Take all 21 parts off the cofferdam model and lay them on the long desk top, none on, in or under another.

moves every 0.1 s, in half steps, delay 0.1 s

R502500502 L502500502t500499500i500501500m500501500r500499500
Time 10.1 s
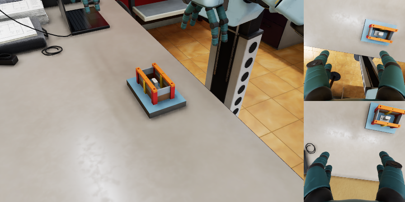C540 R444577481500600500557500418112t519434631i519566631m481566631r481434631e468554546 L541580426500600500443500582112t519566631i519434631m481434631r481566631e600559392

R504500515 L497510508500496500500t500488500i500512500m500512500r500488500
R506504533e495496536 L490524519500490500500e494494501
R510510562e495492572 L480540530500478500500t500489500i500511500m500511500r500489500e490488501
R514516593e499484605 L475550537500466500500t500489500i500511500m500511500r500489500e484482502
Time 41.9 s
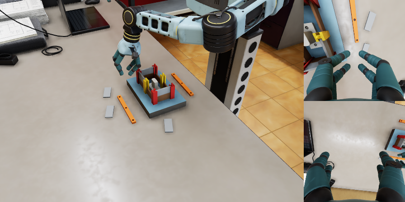C540 R453589539500600500557500418112t519434631i519566631m481566631r481434631e485559604 L477636462478598497406478472018t519517631i519483631m481483631r481517631e551577418

L575494497507478465500
L565502498506482470500
L553504499505488478500
L532504500
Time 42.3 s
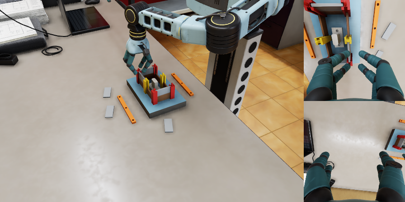C540 R453588539500600500557500418112t519434631i519566631m481566631r481434631e485559604 L490635461496600500408497460018t519517631i519483631m481483631r481517631e552576415

L516502500
hold
hold
hold
L504524501t500495500i500505500m500506500r500495500
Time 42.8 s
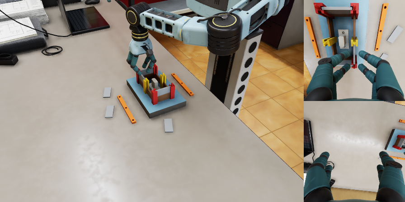C540 R453589539500600500557500418112t519434631i519566631m481566631r481434631e485559604 L492636461500600501409500459018t519517631i519483631m481483631r481517631e553577415

L504546501498498500500
L504552499t500495500i500505500r500495500
L502540498t500494500i500506500m500506500r500495500
L502520498t500495500i500505500m500506500r500495500
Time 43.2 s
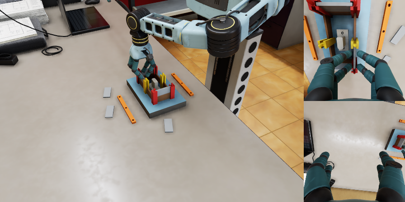C540 R453588539500600500557500418112t519434631i519566631m481566631r481434631e485559604 L492642462501600500409500458009t519513631i519487631m481487631r481513631e553580415

Lt500494500i500505500m500506500r500495500
Lt500499500i500501500m500501500r500499500
Lt500495497i500508496m500507496r500494497
Lt500492495i500514493m500513493r500488494
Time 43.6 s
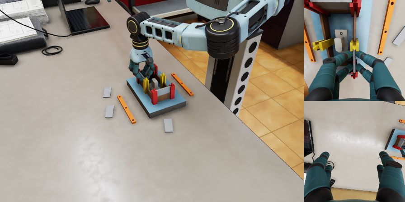C540 R454588540500600500557500418112t519434631i519566631m481566631r481434631e485559604 L492644461500600500409500458003t519509632i519490632m481491632r481510632e553581416

L504498501t500489494i500517491m500517491r500484492
L504484501i500516492
L502462500
L502430500t500490496
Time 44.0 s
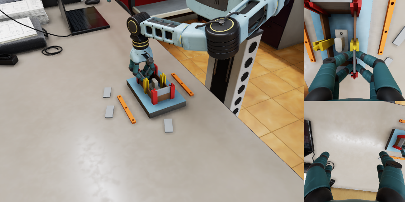C540 R453589539500600500557500418112t519434631i519566631m481566631r481434631e485559604 L493644461500600500409500458001t519508630i519491631m481492631r481509631e553580416

L502404498
L503400490500502502500
L505414474499504504500
L510454441498510514500
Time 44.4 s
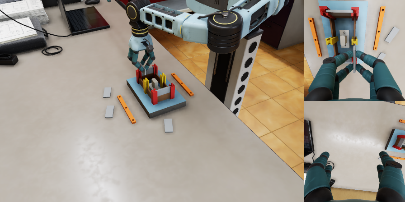C540 R453589540500600500557500418112t519434631i519566631m481566631r481434631e485559604 L493630461500600500409499458001t519508631i519491631m481492631r481509631e553574414

L516494407495516522500
L519526385494522530500
L520544378492524533500
L520554376492524533500
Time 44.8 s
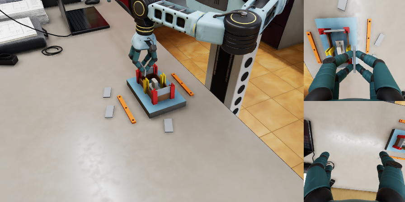C540 R453589539500600500557500418112t519434631i519566631m481566631r481434631e485559604 L494626448488599498407488466001t519508631i519491631m481492631r481509631e564572405

L520558376492524533500
L522560378492524533500
L522562378491524535500
L521572386491524535500e599514484
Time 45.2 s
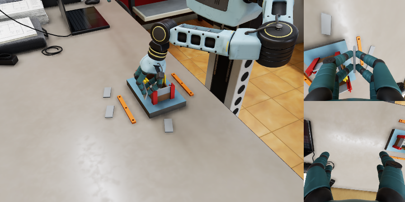C540 R453588539500600500557500418112t519434631i519566631m481566631r481434631e485559604 L496635426468595497407468481001t519508631i519491631m481492631r481509631e584576396

L517582397493524535500
L514590423494520531500
L511590449495516526500
L507574475496510518500
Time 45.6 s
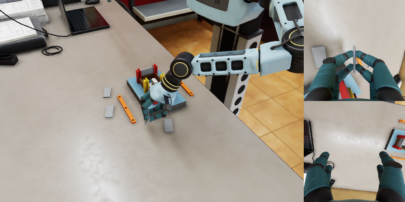C540 R454588539500600500557500418112t519434631i519566631m481566631r481434631e485559604 L499649408449586500414449496001t519508631i519491631m481492631r481509631e599580394

L504554488
L502530498
L502514500
hold
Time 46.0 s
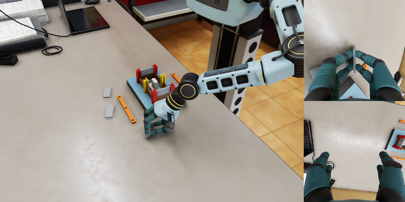C540 R454588539500600500557500418112t519434631i519566631m481566631r481434631e485559604 L499660404443582501418443501001t519508631i519491631m481492631r481509631e600584395

hold
hold
hold
L500500502
hold
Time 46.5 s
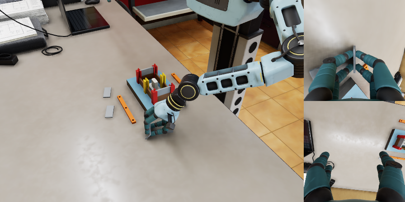C540 R454588539500600500557500418112t519434631i519566631m481566631r481434631e485559604 L499660404443582500418443501001t519508631i519492631m481492631r481509631e600584395

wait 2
Lt500495498i500508497m500508497r500492497
L504500501t500499500i500499500m500501500r500500499
L508496501t500502500i500498500m500498500r500502500
L514494502t500504500i500496500m500496500r500504500
